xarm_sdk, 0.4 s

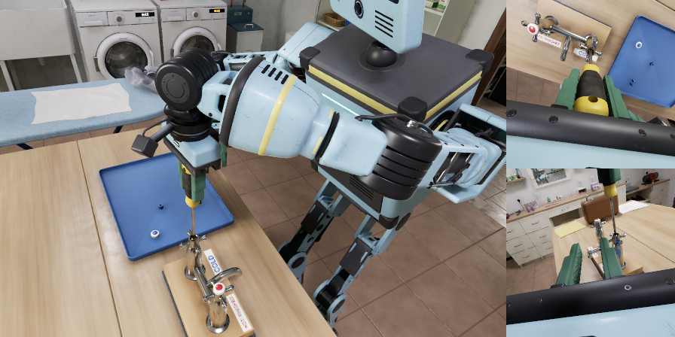R 448 -97 1090, 43 90 -8, 90 -43 0, 26. L 567 24 1155, 0 0 -100, 4 -100 0, 32. Base. Camera 755 427 1563, -49 -61 -63, -82 57 9
right.set_servo_cartesian([448.1, -96.9, 1090.1, 178.7, -85.4, 65.9])
right.set_gripper_position(203)
left.set_servo_cartesian([567.0, 23.7, 1155.4, 180.0, -0.2, 2.5])
left.set_gripper_position(248)
base.move(0.0, 0.0, 0.0)

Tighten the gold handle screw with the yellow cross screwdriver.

right.set_servo_cartesian([448.3, -96.9, 1089.7, 179.0, -85.4, 65.6])
left.set_servo_cartesian([567.7, 23.6, 1159.9, 179.9, 0.3, -19.8])
left.set_gripper_position(0)
base.move(-0.1, 0.1, 0.0)
